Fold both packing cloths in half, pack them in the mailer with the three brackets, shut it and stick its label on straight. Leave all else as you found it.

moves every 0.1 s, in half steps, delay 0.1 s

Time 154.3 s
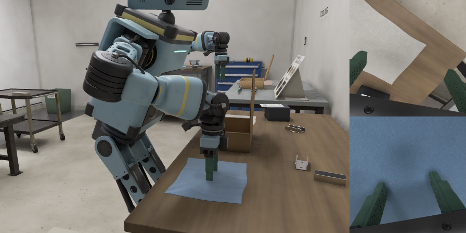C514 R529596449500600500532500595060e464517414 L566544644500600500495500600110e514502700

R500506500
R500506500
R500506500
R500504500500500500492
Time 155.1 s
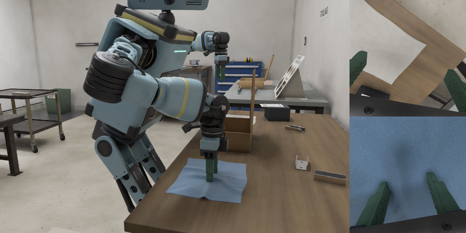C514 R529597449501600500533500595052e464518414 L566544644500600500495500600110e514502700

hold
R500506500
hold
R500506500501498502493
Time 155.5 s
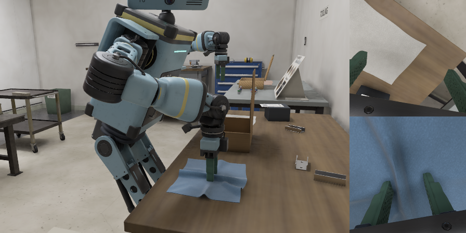C514 R529597449501600500533500595044e464518414 L566544644500600500495500600110e514502700

hold
R499504498500500500500
hold
R500506500500500500492
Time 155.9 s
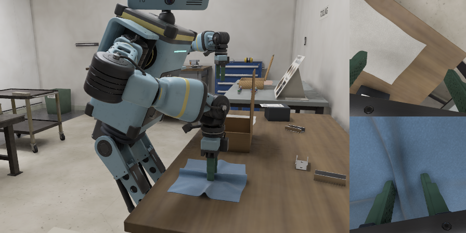C514 R529597448500600500532500595037e464518414 L566545644500600500495500600110e514502700

hold
hold
hold
R498504501500500500492
hold
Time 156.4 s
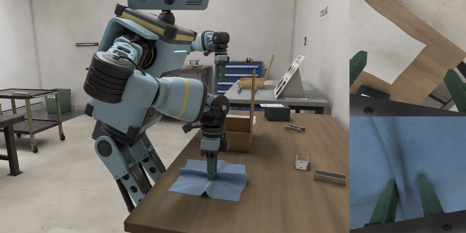C514 R529597448500600500532500595029e464518414 L566544644500600500495500600110e514502700

R497506499
hold
R498506501500500500493
hold
hold
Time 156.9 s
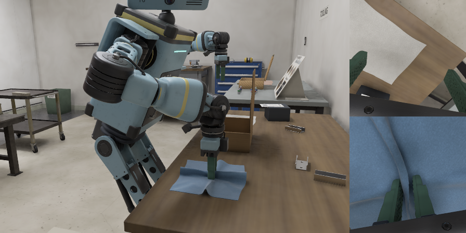C514 R529597449501600500532500595015e464518414 L566544644500600500495500600110e514502700

hold
R497506499501500502494
hold
hold
hold
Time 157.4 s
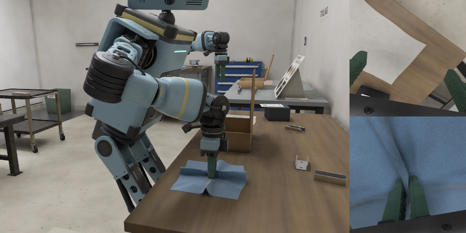C514 R529597448500600500532500595008e464518414 L566544644500600500495500600110e514502700

R500506500500502500495
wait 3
R498504501
hold
R500506500
hold
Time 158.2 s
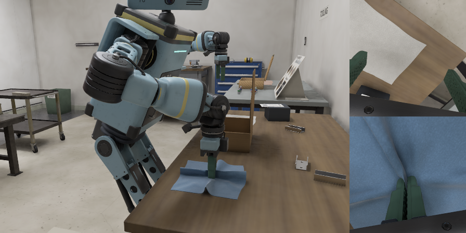C514 R529597448500600500533500595002e464518414 L566544644500600500495500600110e514502700

hold
R498496501
R498484501
R500470500
R499460503
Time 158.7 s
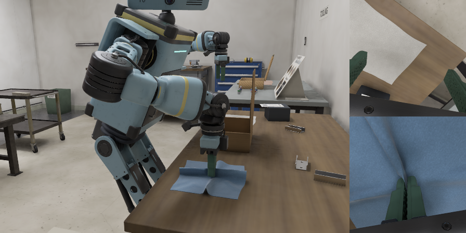C514 R529595448500600500532500595002e463518414 L566544644500600500495500600110e514502700

R499456503
R498456501
R499458498
R498458501
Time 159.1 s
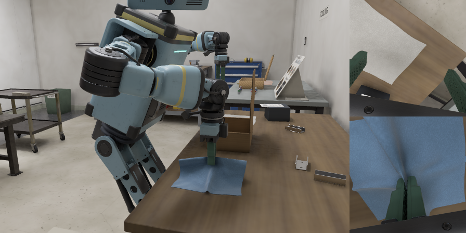C514 R529585449501600500533500595002e462515414 L566544644500600500495500600110e514502700

R498456501
R497458499
R499466498
R500478500501500502500
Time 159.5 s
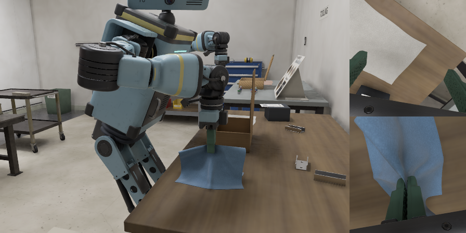C514 R528576449501600500532500595002e460512414 L566544644500600500495500600110e514502700

hold
R500498500
R500500500
hold
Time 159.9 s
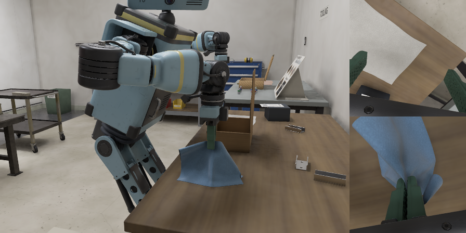C514 R528574449500600500532500595002e460512414 L566544644500600500495500600110e514502700

hold
hold
hold
hold
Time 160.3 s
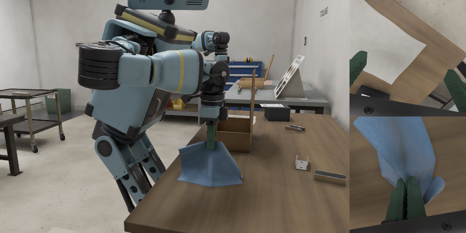C514 R528574449500600500532500595002e460512414 L566544644500600500495500600110e514502700

hold
hold
hold
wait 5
R500488500
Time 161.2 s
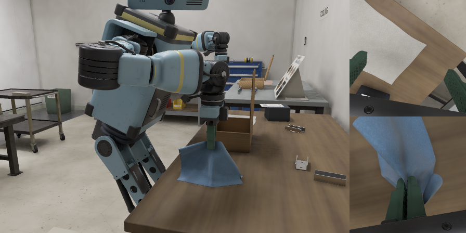C514 R528574449500600500532500595002e460512414 L566544644500600500495500600110e514502700

R502476499
R504468499
R505466496503498497500
R501476485511498494500
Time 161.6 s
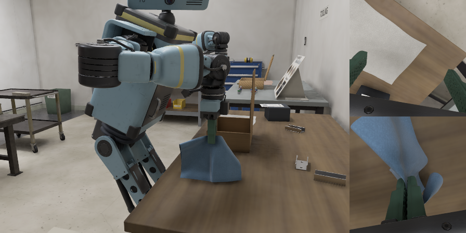C514 R529569449500600501532499595002e460511414 L566544644500600500495500600110e514502700

R493492473519500493500
R488500466521502495500
R487502464521500495500
R490508465523500492500
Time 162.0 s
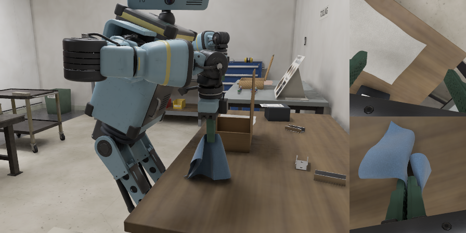C514 R527567443505599514532486594002e452508415 L566544644500600500495500600110e514502700

R490514465525500491500
R491522467523500494500
R491526469523500494500
R493532473523500492500
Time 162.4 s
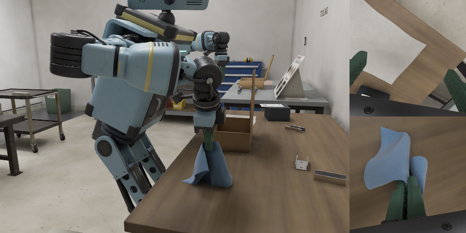C514 R525570436510595531530467590002e444505416 L566544644500600500495500600110e514502700

R493532473523500492500
R489532474521500493500
R491532474521500493500
R490532472523500492500
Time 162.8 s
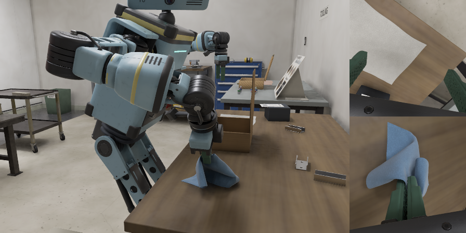C514 R523577430515587546528451583002e443505417 L566544644500600500495500600110e514502700

R493530473523500492500
R493530473521500493500
R491532475520500495500
R490534476516500497500
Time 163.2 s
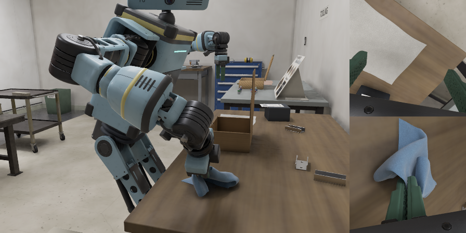C514 R521584424520577560525437573002e445508416 L566544644500600500495500600110e514502700

R492534477513500495500
R494528483509500497500
R498520488
R498510494502500499500
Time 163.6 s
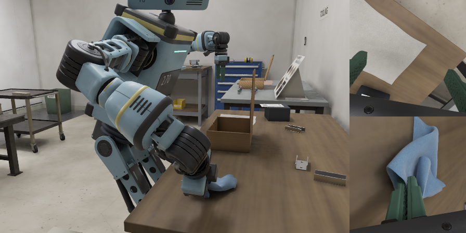C514 R520591419522571567523430567002e450512415 L566544644500600500495500600110e514502700

hold
hold
hold
R500500500500500500522
hold
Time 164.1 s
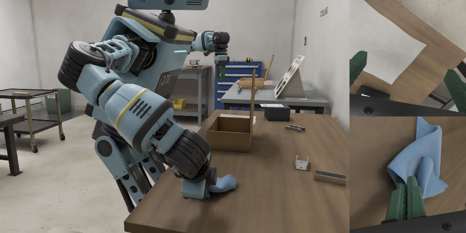C514 R520591419522571567523429567002e450512415 L566544644500600500495500600110e514502700

hold
hold
hold
hold
R498494488501500502500
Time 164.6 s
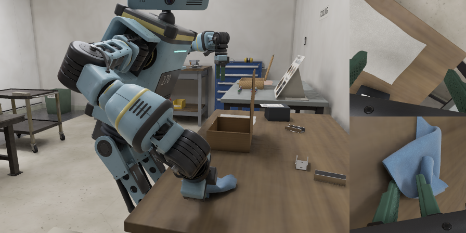C514 R520591419522571567523429567024e450512415 L566544644500600500495500600110e514502700

R493484475501500502506
R493474467499500503500
R491468467494500502507
R492466477485500505500
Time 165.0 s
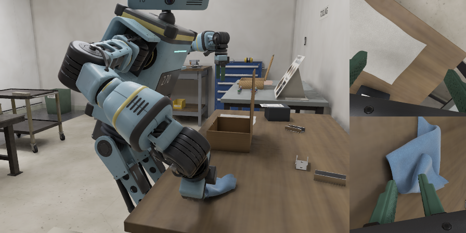C514 R518588415521571567523430567030e450512415 L566544644500600500495500600110e514502700

R493468492475500509500
R497468499470500511500
R499472503470500511504
R499476504469500509500
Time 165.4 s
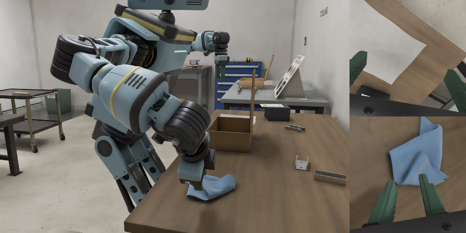C514 R517581412517582555527443577032e445507416 L566544644500600500495500600110e514502700

R499482504469500509500
R501484508471500508500
R503484514472500510500
R503486520472500510500
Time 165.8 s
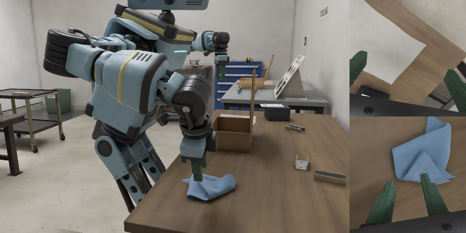C514 R517577413511593535530464588036e441504417 L566544644500600500495500600110e514502700

R504490524472498510503
R506492530470498511500
R507494533471500508500
R507496527477500506500
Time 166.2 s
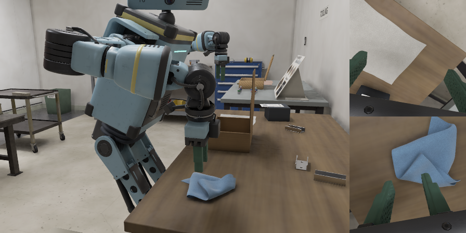C514 R518574418503599513532487594039e441504417 L566544644500600500495500600110e514502700

R505500520485500505500
R501502510492500503500
R499500504498500501504
hold
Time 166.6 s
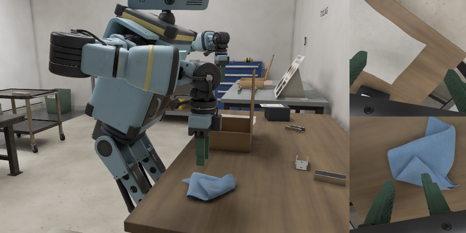C514 R519574423500600500532500595039e444505416 L566544644500600500495500600110e514502700

R500500500
R500500500500500500497
hold
hold
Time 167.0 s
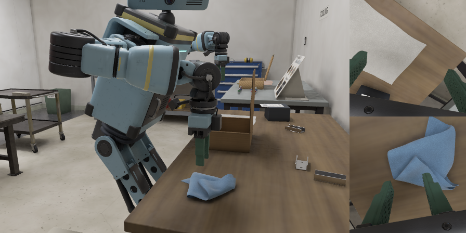C514 R519574423499600500532500595040e444505416 L566544644500600500495500600110e514502700

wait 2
R503500501 B500499500
R503500503 B499498500
R505500502 B498497500
R506500504 B498497500
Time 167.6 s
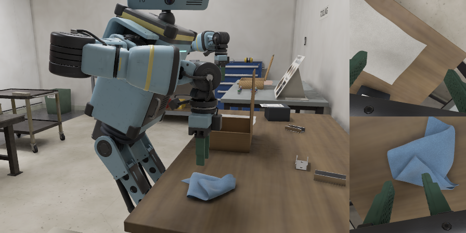C514 R519574423499600500532500595040e444505416 L566545643500600500495500600110e514502699

R506500506 B498496500
R508500510 B498495500
R510500509 B498494500
R510502509 B497494500
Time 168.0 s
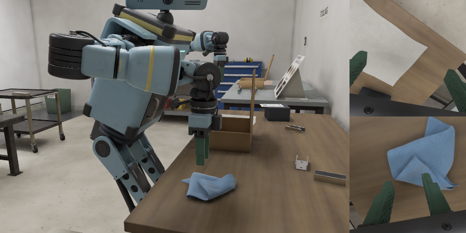C514 R519574423499600500532500595040e444506414 L564545642500600500495500600110e512502698

R510500511 B496493500
R511500513 B496493500
R512500515 B496492500
R513500514 B496491500
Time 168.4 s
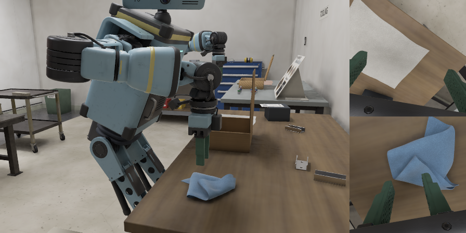C514 R519574423500600500532500595040e444507411 L562544640500600500495500600110e510502696

R516500516 B496490500
R516500516 B495490500
R517500517 B495490500
R517500519 B494489500
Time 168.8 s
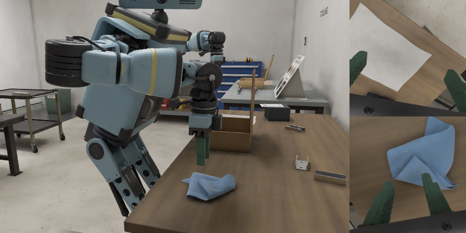C514 R519574423499600500532500595040e445509407 L559544636500600500495500600110e507502692

R517500519 B494488500
R517500519 B494488500
R519500519 B494487501
R521500522 B494487501
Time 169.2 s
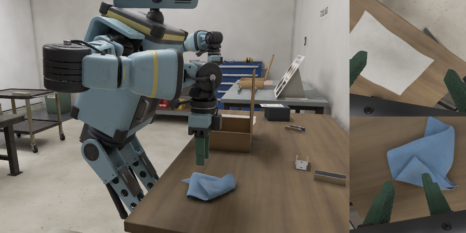C514 R519574423499600500532500595040e445511403 L555544632500600500495500600110e503502688

R521500522 B494487500
R522500522 B493486500
R523500524 B493485500
R521500522 B493485500
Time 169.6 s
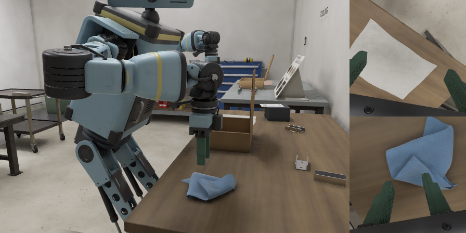C514 R520574423499600500532500595040e447514398 L550545628500600500495500600110e499502684

R523500524 B493486500
R524500526 B492485500
R524500526 B492485500
R523500524 B493485500
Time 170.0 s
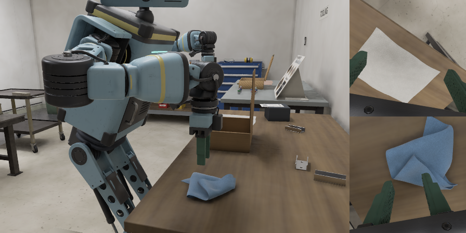C514 R520574423499600500532500595040e449517393 L545545622500600500495500600110e494502679

R524502526 B493484500
R524502527 B492484500
R524500526e534504505 B492484500
R524498526 B492485500
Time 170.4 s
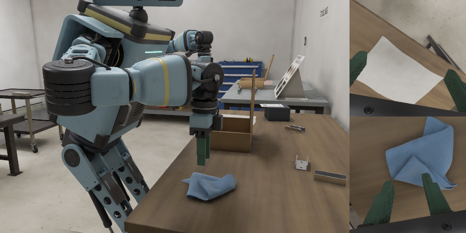C514 R520574423499600500532500595040e451520389 L540544617500600500495500600110e488502673

R526498525 B492485500
R524502526 B493484501
R524500526 B493484501
R524500526 B492484500
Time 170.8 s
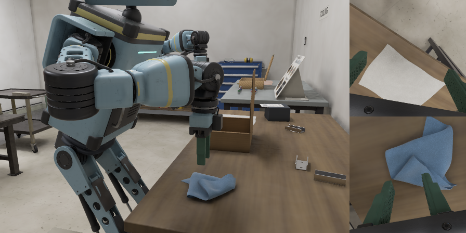C514 R520574424499600500532500595040e453521385 L534544612500600500495500600110e483502668

R524500526 B492485500
R522500526 B493485500
R524500526 B493485500
R523500524 B493485500
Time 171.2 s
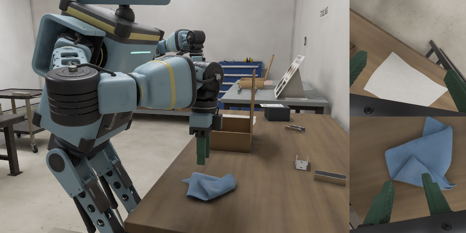C514 R520574424499600500532500595040e455523382 L529544606500600500495500600110e478502663

R522500522 B493486500
R521500522 B493486500
R521500524 B493486500
R521500522 B493487500
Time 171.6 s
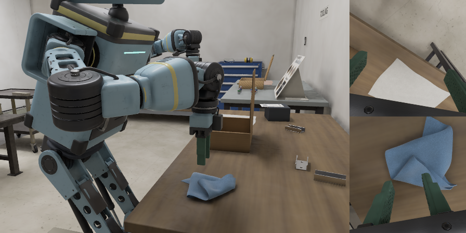C514 R520574424499600500532500595040e457525380 L524544601500600500495500600110e473502657

R520500521 B494487500
R520500521 B494487500
R519500519 B494488500
R517500519 B494489500
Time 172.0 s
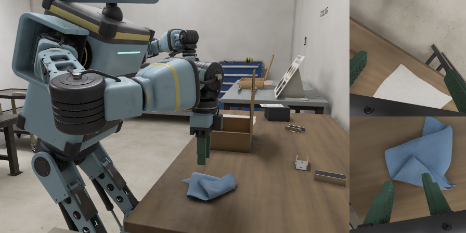C514 R520574424499600500532500595040e458526378 L520544597500600500495500600110e468502653

R517500519 B495489500
R517500517 B495489501
R516500516e518494510 B495490501
R513500514 B495491500
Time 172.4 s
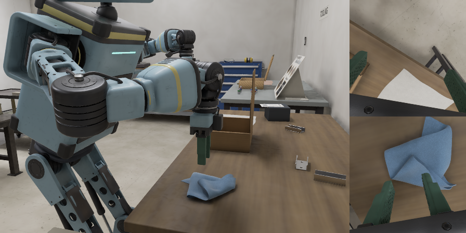C514 R520574424499600500532500595040e459527377 L516544593500600500494500600110e464502649

R512500515 B496492500
R512500515 B496492500
R513500512 B497493500
R510500509 B497493500
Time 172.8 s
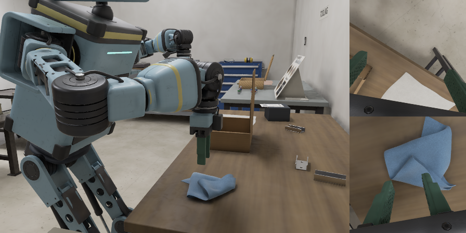C514 R520574424499600500532500595040e460526377 L513545590500600500494500600110e461502646

R510500509 B497494500
R508500510 B497495500
R507500508 B498495500
R506500506 B498496500
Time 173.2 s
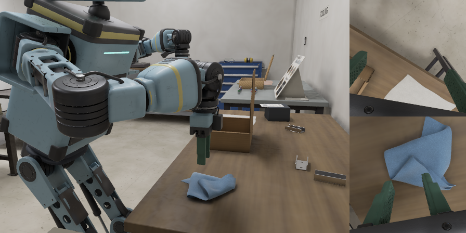C514 R520574424499600500532500595040e460526376 L511544588500600500494500600110e459502644

R505500502 B499497500
R503500503 B499498500
hold
R501500504 B499499500
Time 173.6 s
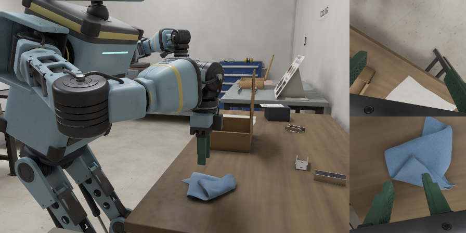C514 R520574424499600500532500595040e460526376 L511544587500600500494500600110e458502643

R501500502
hold
hold
hold
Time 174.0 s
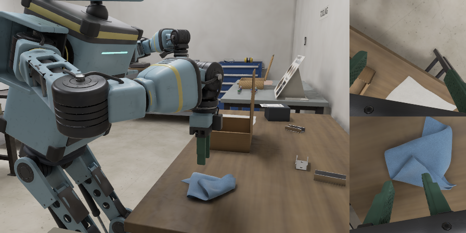C514 R520574424500600500532500595040e460527376 L510544587500600500495500600110e458502643

R499500503496494499500
R495502504489488500503
R494502506485480499500
R494502506483476500494
